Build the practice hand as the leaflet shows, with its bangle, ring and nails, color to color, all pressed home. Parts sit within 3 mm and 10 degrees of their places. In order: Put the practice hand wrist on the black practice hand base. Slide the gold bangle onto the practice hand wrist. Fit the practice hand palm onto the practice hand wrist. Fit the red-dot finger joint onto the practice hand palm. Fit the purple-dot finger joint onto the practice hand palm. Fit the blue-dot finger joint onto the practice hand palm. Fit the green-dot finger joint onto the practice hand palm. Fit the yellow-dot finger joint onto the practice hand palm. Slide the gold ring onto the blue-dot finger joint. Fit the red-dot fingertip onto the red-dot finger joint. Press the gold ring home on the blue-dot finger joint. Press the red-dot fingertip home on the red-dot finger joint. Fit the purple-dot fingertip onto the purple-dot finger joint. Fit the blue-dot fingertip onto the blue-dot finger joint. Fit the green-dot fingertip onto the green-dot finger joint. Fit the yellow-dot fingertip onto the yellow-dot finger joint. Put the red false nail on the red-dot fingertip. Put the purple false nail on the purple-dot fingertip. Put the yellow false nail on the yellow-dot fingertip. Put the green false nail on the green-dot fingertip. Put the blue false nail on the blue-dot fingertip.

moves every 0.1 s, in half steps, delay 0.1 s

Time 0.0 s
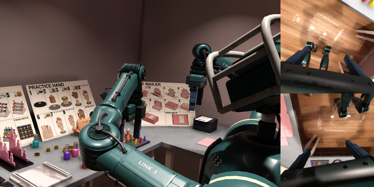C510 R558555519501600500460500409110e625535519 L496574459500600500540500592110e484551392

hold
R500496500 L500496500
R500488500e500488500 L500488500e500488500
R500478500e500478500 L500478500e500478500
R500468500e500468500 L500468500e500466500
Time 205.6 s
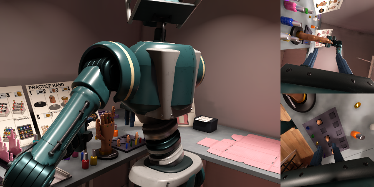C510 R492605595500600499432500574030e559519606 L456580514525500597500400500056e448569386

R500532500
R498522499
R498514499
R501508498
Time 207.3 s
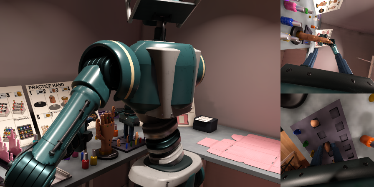C510 R491621594500600499432500574028e553524607 L456580514525500597500400500056e448569386

R500506500
hold
R498500499
hold
hold
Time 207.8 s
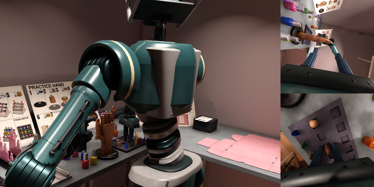C510 R491623594500600499432500574028e552525607 L456580514525500597500400500056e448569386

hold
R500500500500500500480
hold
hold
hold
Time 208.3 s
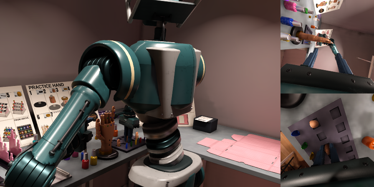C510 R491623594500600499432500574016e552525607 L456580514525500597500400500056e448569386

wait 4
R500494500
R500486500
R502476501
R502466499
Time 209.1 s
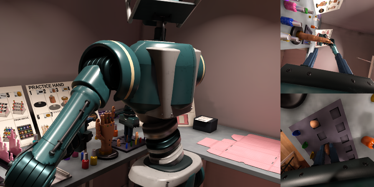C510 R491622594499600499432500574015e553525607 L456580514525500597500400500056e448569386

R501454498
R495446497e510476501
R487438493
R478432488
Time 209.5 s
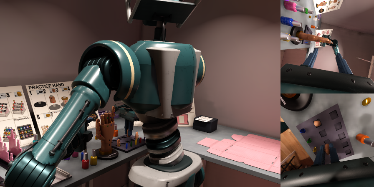C510 R491611593499600500432500574015e556520607 L456580514525500597500400500056e448569386

R470428482
R462424478
R461422475
R461422473e467466500
